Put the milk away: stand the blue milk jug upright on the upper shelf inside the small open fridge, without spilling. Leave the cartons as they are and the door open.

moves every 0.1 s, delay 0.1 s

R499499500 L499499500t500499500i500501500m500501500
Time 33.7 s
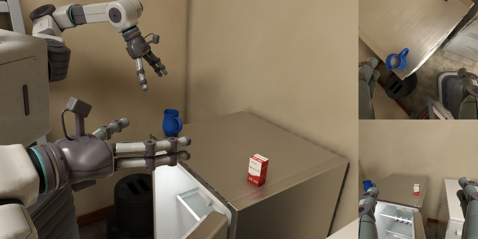C523 R488552354570507571572496430126t500425646i512574647m488574647e380599272 L477565489543590495469509405126t500575645i512426647m488426647e371523539

L506505505498502500500t500494500i500506500m500506500
L516514514494505501500t500491500i500508500m500508500
L524524524491507502500t500491503i500507502m500507502
L528529530489509502500t500500499i500501500m500501500
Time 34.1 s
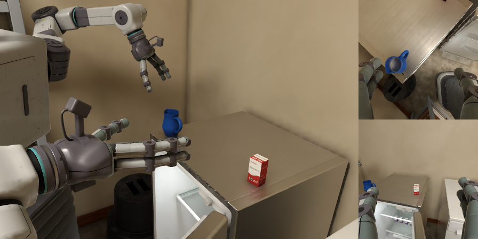C523 R488552354570507571572496430126t500425646i512574647m488574647e380599272 L482569492542590488465504407118t500568646i512433647m488433647e372524539

R499498500 L526532534488510501500t500499499i500503499m500503499
L522531535486510500500i500502499m500502499
L514529536486510499500t500497500i500500499m500500499
L508528538486510499500t500484502i500511502m500511502
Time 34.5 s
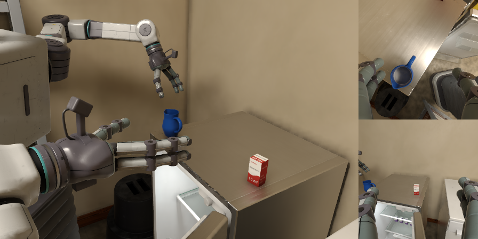C523 R488552354570507571572496430126t500425646i512574647m488574647e380599272 L492582506537587466452487413113t500566646i512436647m488436647e377530542

R498499499 L501527540486510498500t500499500i500501500m500501500
L494525540485510497500t500494501i500507501m500507501
L486522539485509496500t500507499i500496499m500496499e498522501
L478519539486509496500t500505499i500496499m500496499e496521500
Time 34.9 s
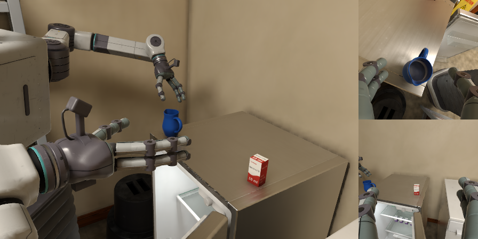C523 R488552354570507571572496430126t500425646i512574647m488574647e379599272 L492593522533576444440471425101t500559647i512441648m488441648e379538544

L474516536487508496500
L474512530489506496500
L481507520493504497500
hold
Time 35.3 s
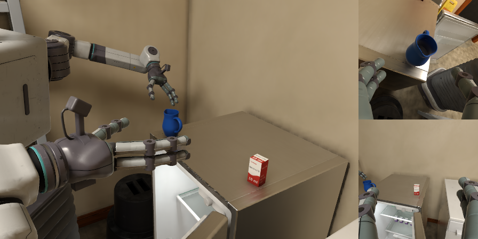C523 R488552354570507571572496430126t500425646i512574647m488574647e379599272 L483599534531564429432463437110t500564646i512437647m488437647e377546544

L497499501
hold
L499498499
hold
hold
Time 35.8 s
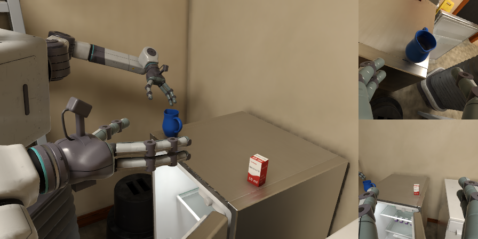C523 R488552354570507571572496430126t500425646i512574647m488574647e379599272 L481600537530562427430462439110t500564646i512437647m488437647e377546544

L498497499
L498497498
hold
L499498499
hold
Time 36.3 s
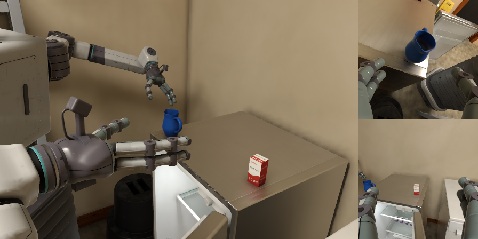C523 R488552354570507571572496430126t500425646i512574647m488574647e379599272 L480600536530562428430462439110t500564646i512437647m488437647e377546544

L500500498t500496500i500503500m500503500
L504507489499498499500t500495501i500503501m500503501
L508515478498497498500t500486502i500509502m500509502
L513522469497496497500t500497500i500504500m500504500
L515525465497496497500
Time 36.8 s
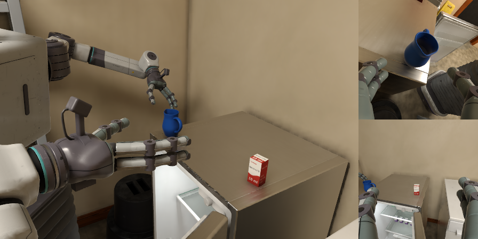C523 R488552354570507571572496430126t500425646i512574647m488574647e379599272 L483604531533560427431462438096t500555647i512442648m488442648e376547544

L515526465498497498500t500503499i500501499m500501499
L513523469499498499500t500500499i500503499m500503499
L510517476t500498500i500504500m500504500
L507512482500499499500t500496500i500504500m500504500
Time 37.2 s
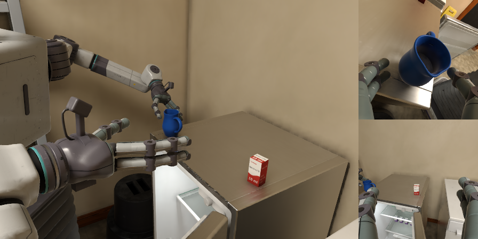C523 R488552354570507571572496430126t500425646i512574647m488574647e379599272 L490615518537557427433462436094t500557646i512446647m488446647e379551544

L503505491t500496500i500503500m500503500
hold
L499498499i500503500m500503500
Lt500490500i500509500m500509500
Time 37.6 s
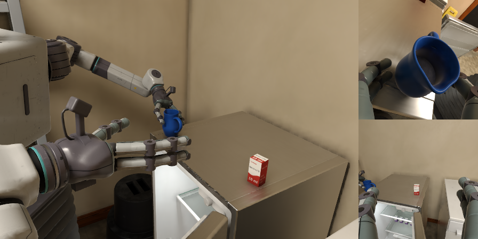C523 R488552354570507571572496430126t500425646i512574647m488574647e379599272 L491617514538557427433462436087t500553646i512449647m488449647e381552545

Lt500498500i500505500m500505500
Lt500498500i500505500m500505500
Lt500499500i500505500m500505500
hold
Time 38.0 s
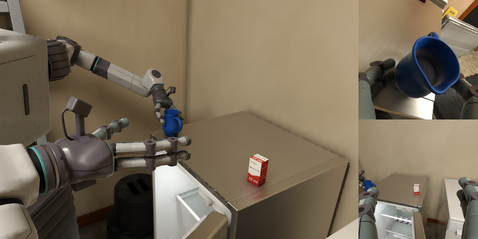C523 R488552354570507571572496430126t500425646i512574647m488574647e379599272 L491617514538557427433462436078t500549646i512455647m488454647e381552545

Lt500496500i500505500m500499500
Lt500496500i500505500m500499500
Lt500496500i500505500
Lt500502500i500501500
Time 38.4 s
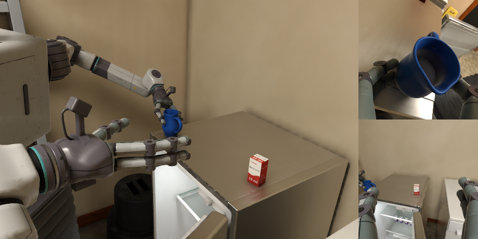C523 R488552354570507571572496430126t500425646i512574647m488574647e379599272 L491617514538557427433462436071t500546646i512460647m488455647e381552545

Lt500488499i500509499m500510500
Lt500475496i500519497m500520498
Lt500465491i500526494m500527495
Lt500467492
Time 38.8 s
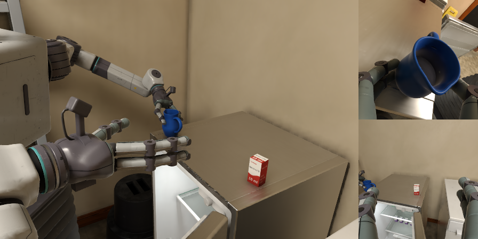C523 R488552354570507571572496430126t500425646i512574647m488574647e379599272 L491617514538557427433463436066t500543646i512462647m488457647e381552545

Lt500466491i500528493m500529494
hold
hold
hold
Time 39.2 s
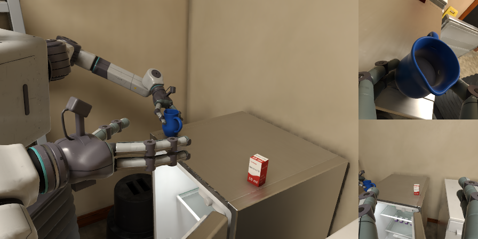C523 R488552354570507571572496430126t500425646i512574647m488574647e379599272 L491617514538557427433463436065t500542645i512463646m488457647e381552545

hold
L498499500
hold
hold
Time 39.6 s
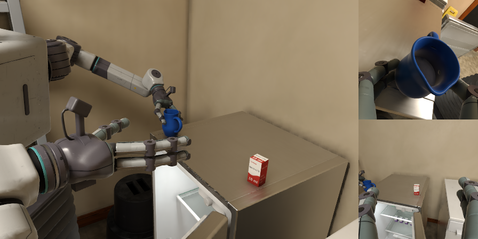C523 R488552354570507571572496430126t500425646i512574647m488574647e379599272 L491617514538557427433463436065t500542645i512463646m488457647e381552545

hold
hold
Le503494501
Le505487502
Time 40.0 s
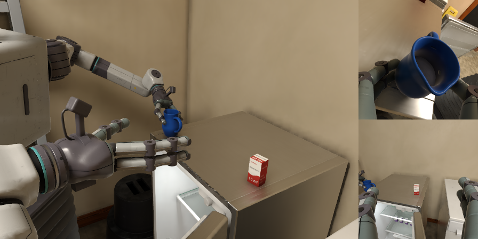C523 R488552354570507571572496430126t500425646i512574647m488574647e379599272 L491617514538557427433463436065t500542645i512463646m488457647e381552545

L500495499
L503483495500498500500e501488501
L509470489499494500500e494491499
L516462480499489500500e493491498
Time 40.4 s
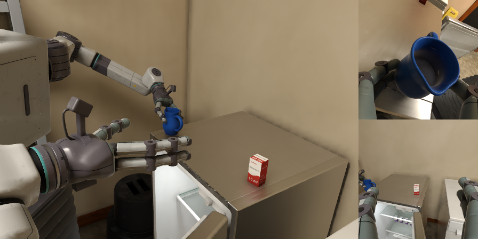C523 R488552354570507571572496430126t500425646i512574647m488574647e379599272 L493614513539557428434463435065t500542645i512463646m488457647e382547545

L521463470500484500500e494491498
L524467463500481500500
L522473459500481500500
L517480454500482500500
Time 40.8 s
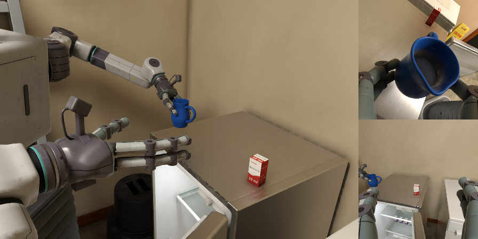C523 R488552354570507571572496430126t500425646i512574647m488574647e379599272 L502601502554557438451462422065t500542645i512463646m488457647e379543544

L511484448500484499500
L501490446500488499500
L493495444499493500500
L487499443499499500500
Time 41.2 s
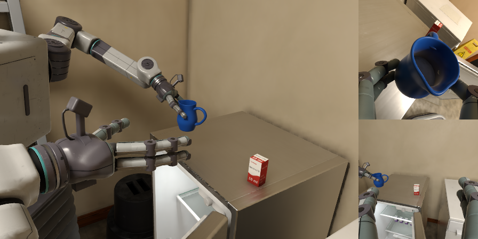C523 R488552354570507571572496430126t500425646i512574647m488574647e379599272 L507596484565557450466462414065t500542645i512463646m488457647e384533545

L486503446500503500500
L486507446500507499500
L487512451500509500500
L487517456499509500500
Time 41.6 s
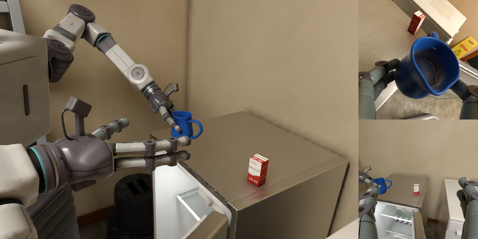C523 R488552354570507571572496430126t500425646i512574647m488574647e379599272 L502598462563557448464462415065t500542645i512463646m488457647e399523545

L486523462500508500500
L483531466500508500500
L482538472500506500500e535530499
L482545478500502500500e528542501
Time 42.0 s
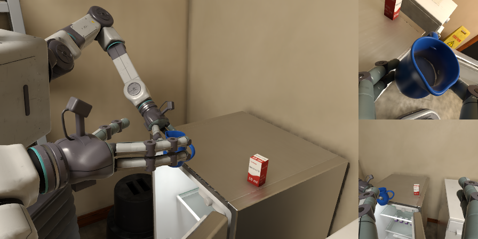C523 R488552354570507571572496430126t500425646i512574647m488574647e379599272 L496610444556557440454462420065t500542645i512463646m488457647e416524544

L483550484500498500500
L485552489500494500500
L487553491500492500500
L489554494500490500500
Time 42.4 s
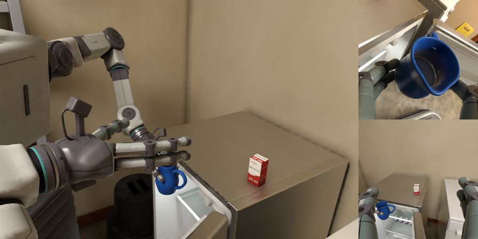C523 R488552354570507571572496430126t500425646i512574647m488574647e379599272 L490632437558557442457462418065t500542645i512463646m488457647e426544544

L493553496500489500500
L498553499500487500500
L504553501501486500500
L511552506501484500500
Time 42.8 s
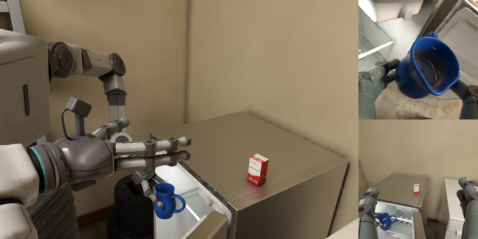C523 R488552354570507571572496430126t500425646i512574647m488574647e379599272 L489654436567557452471462412065t500542645i512463646m488457647e426568541

L519548510500483500500
L527542514500483500500
L532536517500484500500
L532526517500486500500
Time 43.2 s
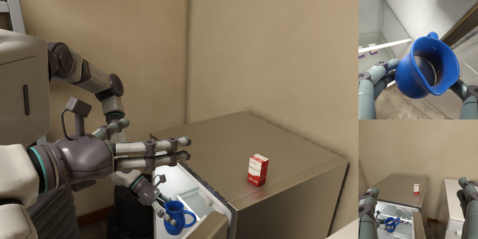C523 R488552354570507571572496430126t500425646i512574647m488574647e379599272 L498674441576557469492462408065t500542645i512463646m488457647e425587532

L527518514500489500500
L516507508500493500500
hold
hold
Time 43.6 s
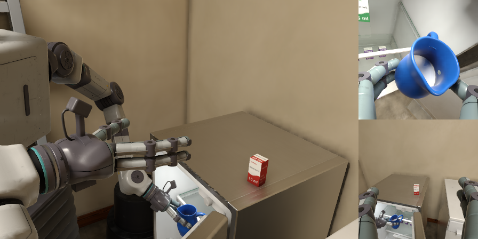C523 R488552354570507571572496430126t500425646i512574647m488574647e379599272 L508681446579557479504461408065t500542645i512463646m488457647e426594527

hold
L508503506501496500500
L519507512501490500500
L530510518501486499500
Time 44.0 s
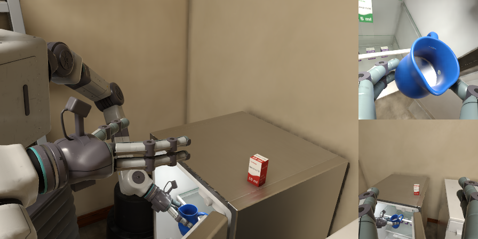C523 R488552354570507571572496430126t500425646i512574647m488574647e379599272 L510682448580558483508462408065t500542645i512463646m488457647e426595527

L535511522501484499500
L538511524500485500500
L541511524500486500500
L541513522500487500500
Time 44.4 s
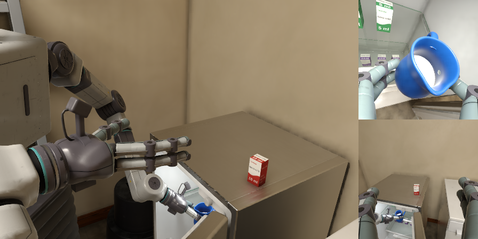C523 R488552354570507571572496430126t500425646i512574647m488574647e379599272 L525688457582557501527463411065t500542645i512463646m488457647e428601520

L541514521500488499500
L538515520500490500500
L532515517500492500500
L525513513500494500500
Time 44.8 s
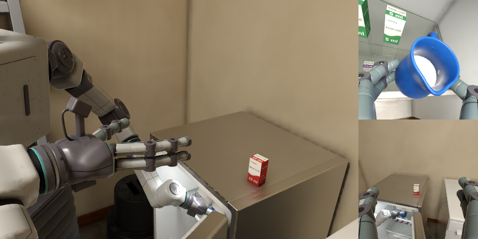C523 R488552354570507571572496430126t500425646i512574647m488574647e379599272 L541695466581557513540463416065t500542645i512463646m488457647e434607510

L516511509
L507505505
hold
hold
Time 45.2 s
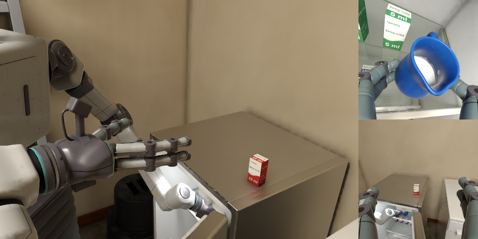C523 R488552354570507571572496430126t500425646i512574647m488574647e379599272 L547699470580557517543463418065t500542645i512463646m488457647e438610503

hold
hold
L499498500
L500500500
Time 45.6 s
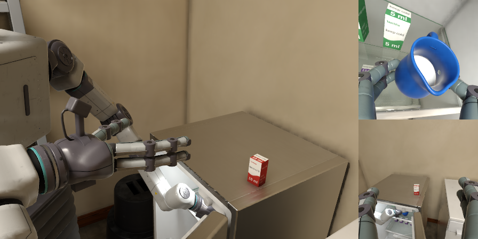C523 R488552354570507571572496430126t500425646i512574647m488574647e379599272 L547699469580557517543463418065t500542645i512463646m488457647e437610504

L500502500
L499503500
L498504500
L499504500
